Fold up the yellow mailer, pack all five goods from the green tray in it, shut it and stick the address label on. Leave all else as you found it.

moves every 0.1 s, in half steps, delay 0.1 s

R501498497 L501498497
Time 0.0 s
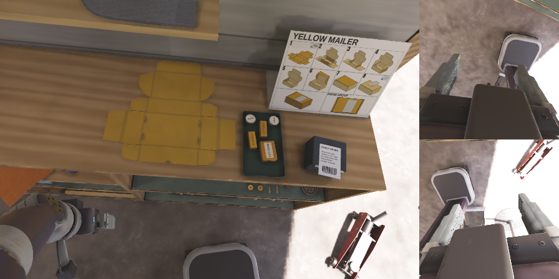C568 R654644261500600500600500509094e619537226 L438662258500600500600500509094e463547228

B501503499
B504510497
B508519495
B512528492
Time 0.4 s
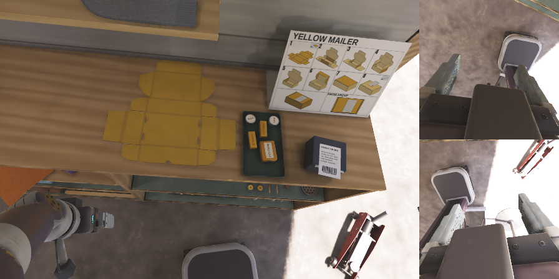C568 R653644260499600500600501508094e617537226 L437661259499600500600501508094e462547229

R489496502 L489504502 B516537489
B520545487
B522551486
B524555484
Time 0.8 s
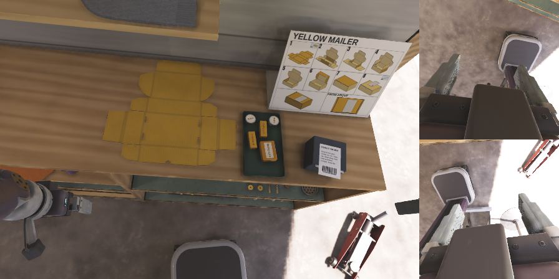C568 R636643263500600500600500505094e602537230 L420662269500600500600500505094e447547237

B525558483
B526561482
B527561482
B526559483
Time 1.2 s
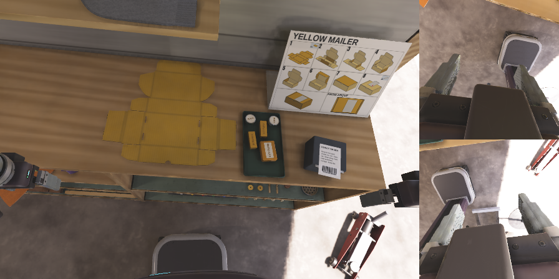C568 R614644267500600500600500499094e579537236 L399662285500600500600500499094e424547251

B524557484
B522552485
B520547487
B517539489
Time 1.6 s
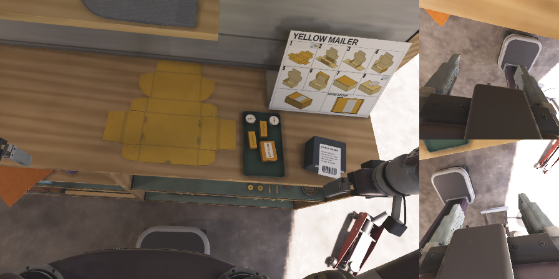C568 R592643273500600500600500494094e556537243 L378662301500600500600500494094e402547266

B514532491
B510522493
B505513496
hold
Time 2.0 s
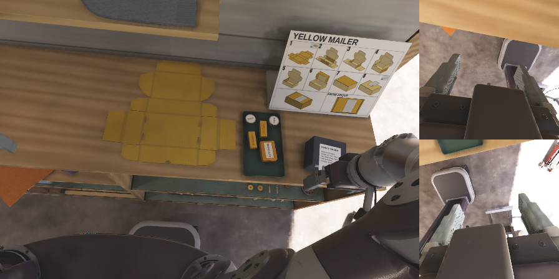C568 R582643276500600500600500492094e543537247 L368662309500600500600500492094e390547275

hold
hold
hold
hold
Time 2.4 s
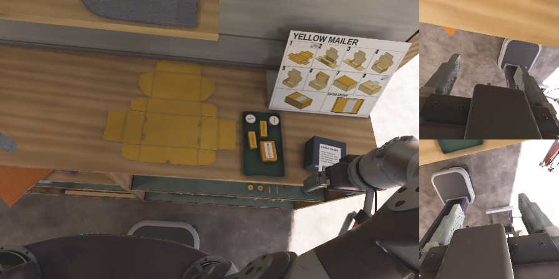C568 R582644275500600500600500492094e542537248 L369661309500600500600500492094e389547275

hold
hold
hold
hold
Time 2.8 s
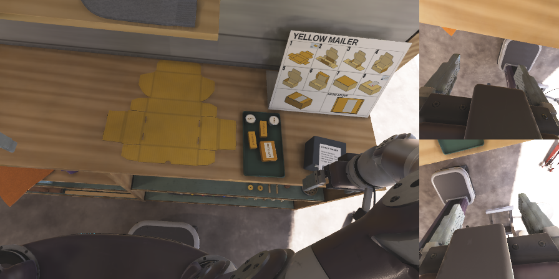C568 R582643276500600500600500492094e542537248 L369662309500600500600500492094e389547275

R501504497e500506500 L501504497e500506500
R499516498e500518500 L499518498e500518500
R499532498e500532500 L499532498e500532500
R499544498e501542502 L499544498e499542503
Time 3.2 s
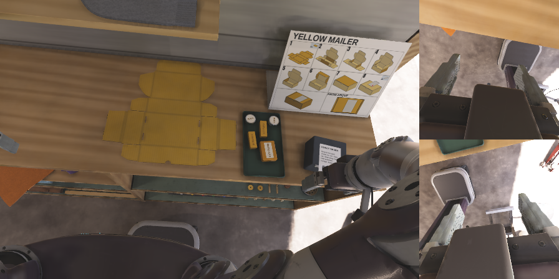C568 R582646276500600500600500492094e542539248 L369665309500600500600500492094e389549275

R499550498e504546502 L499548498e498548504
R499548498e504544502 L501546497e499546503
R499540498e500540500 L501540497e500542500
R501538497e499540498 L499540498e500540500
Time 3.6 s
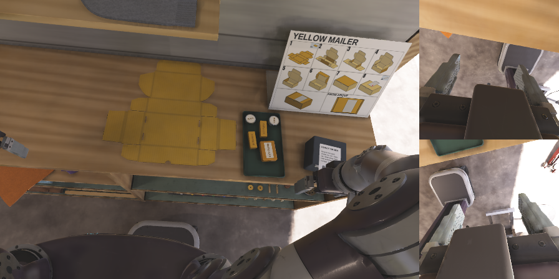C568 R582658276500600500600500492094e543551248 L369676309500600500600500492094e388561276

R501538497e499542498 L499540498e500542500
R499540498e500542500 L499542498e500542500
R499538498e500540500 L499538498e500540500
R499536498e499540498 L501536497e502538499
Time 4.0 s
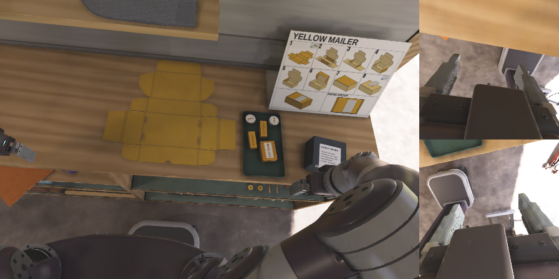C568 R582668276500600500600500492094e543560248 L369686309500600500600500492094e388570276

R501528497e495536496 L501528497e503534493
R500516496e495524496 L499514498e503522493
hold
hold
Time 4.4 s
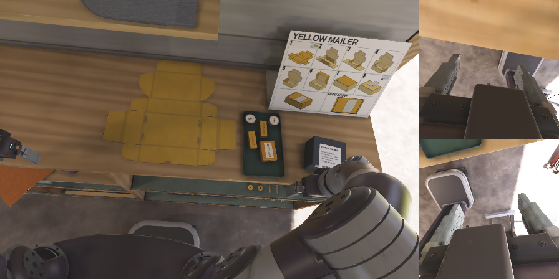C568 R582672276500600500600500492094e542565248 L369690309500600500600500492094e389575275

hold
hold
R494502506500504500488 L507500503500504500487
R469512538501522502500 L538502524501522502500
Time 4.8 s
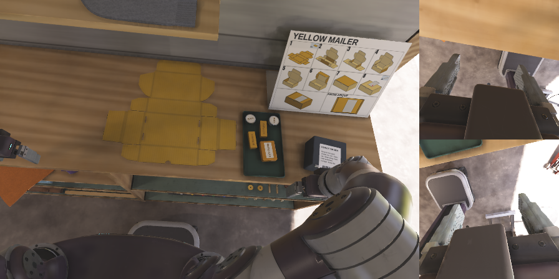C568 R582672276500600500600500491093e542565248 L369690309500600500600500491094e389575275

R441522573504540502487 L572504545504540502483
R428528590504548502500 L586504558504550502500
R423528593504552502488 L588504561504552502488
R424526591505552504500 L592502559504552502500
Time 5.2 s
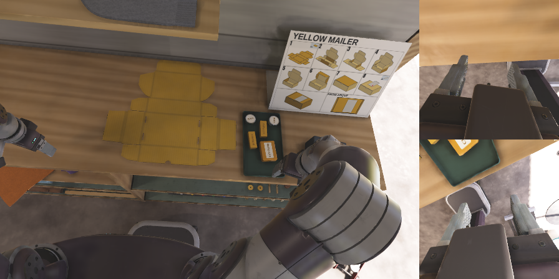C568 R570677292499600501593501462057e539567256 L384691319498600502592503462057e397576280

R427522588508550505488 L594502558504552500487
R426522587508550505500 L594502558504552500500
R426524587505550504487 L590502560505552501488
R427528588505552504500 L587502562505552501500
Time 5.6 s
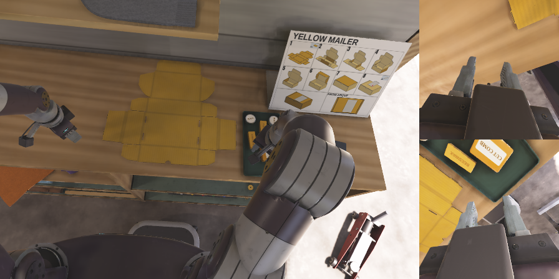C568 R554682312498600505571504430032e534572268 L405691332497600505571506430032e408578286

R427532591507552503488 L587502562505552501487
R428528590507550503500 L587502559503550501500
R429524592508552505489 L587504559503552501490
R438528594508552505500 L576512568505554501500
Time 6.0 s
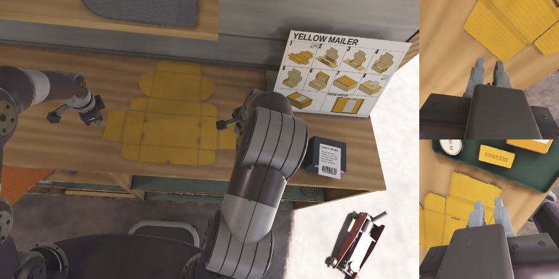C568 R539689332499600507539507408008e527580280 L424692345498600508539508408008e419584292

R448536599507552503492 L562522579505554501492
R469542603505550504500 L539532588505550501500
R487544602505546504500 L520536586505544501500
R497526560505528501500 L509522553504526500500
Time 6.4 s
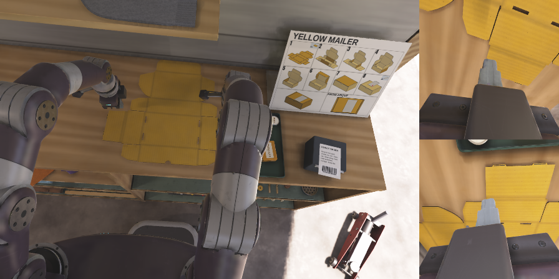C568 R530699358500600510498510401000e521600296 L436699365500599511497511401000e427601303

R500506519 L501506518
R501496497504502500500
R500496496
hold
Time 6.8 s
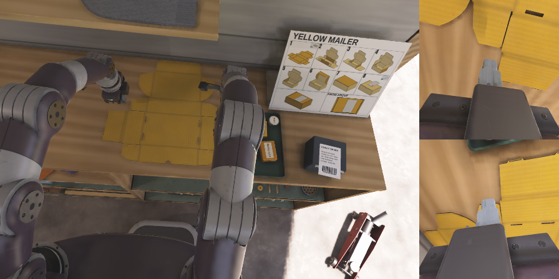C568 R530700360501599512493512401000e521602297 L436700367501599512493512401000e427603304

hold
hold
R499524498 L499526498
R497548499 L497552499
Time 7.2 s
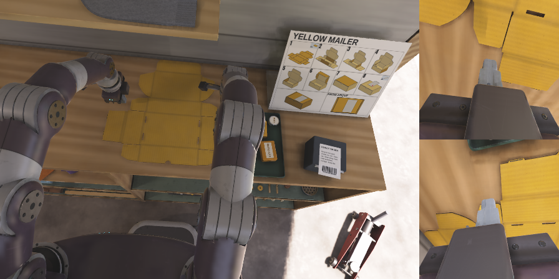C568 R531701361501599512493512401000e521603297 L437701368501599512493512401000e427603304

R498546501 L497548499
R500526500 L499528498
R499514498 L501514497
R496510493 L499510494
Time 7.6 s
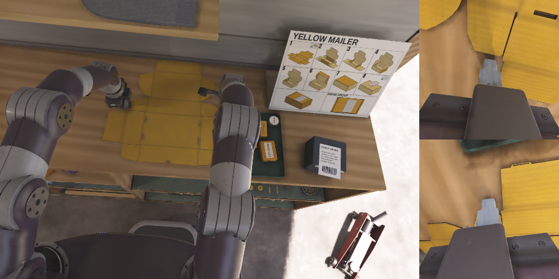C568 R530710361501599512493512401000e521609299 L436710368501599512493512401000e427610306

R487504482 L489506481
R478500467 L477504465
R467500452 L464506449
R459500443 L456506438
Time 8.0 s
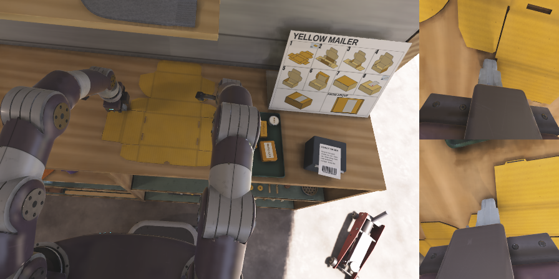C568 R526711355501599513493513401000e519605298 L433711363501599514493514401000e425605304

R455500441498500501500 L451508434
R454500444 L451508434
R459502452 L458508442
R467502461 L465506453
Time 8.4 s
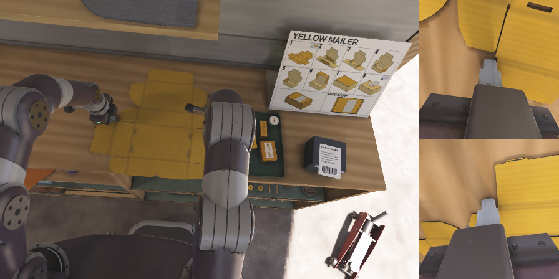C568 R518711345501599513493513401000e515599295 L425711352501599514493514401000e421600301

R481502476 L477506470
hold
R495502496
hold
R495500499 L494504494
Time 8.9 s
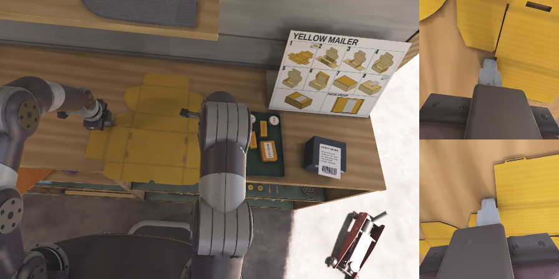C568 R515711341501599512493512401000e512597293 L422711348501599513493513401000e418597300

R495488503 L493492497
R494472501499500503518 L497476499497500499514
R487446478498500515500 L519460493498502492500
R479434442493498530535 L547456476496502486522
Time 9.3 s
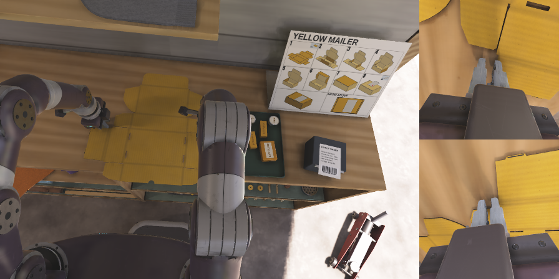C568 R514707341499599511493511401018e512595293 L422707348502599512493512401014e418596299

R471440417491496543500 L569470463493502481500
R459454405492496549525 L582488457490502476521
R449468407509496539500 L585498458491502473500
R443480410528496523520 L581500460491502473518
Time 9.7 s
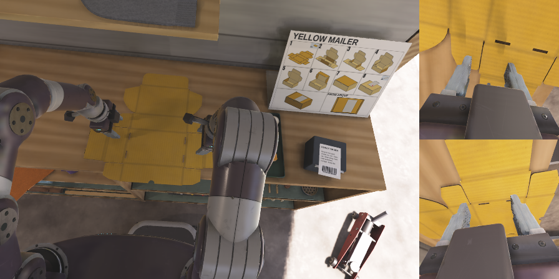C568 R506695323469595508492506400069e518583283 L437703340517598506493507400057e421590295

R447492415537496510500 L577500461492502475500
R449502423540498504500 L572500464493500476500
R444520431539498502504e469530414 L573508465492500479505e510508501
R435544439537498503500 L580518466494502483500
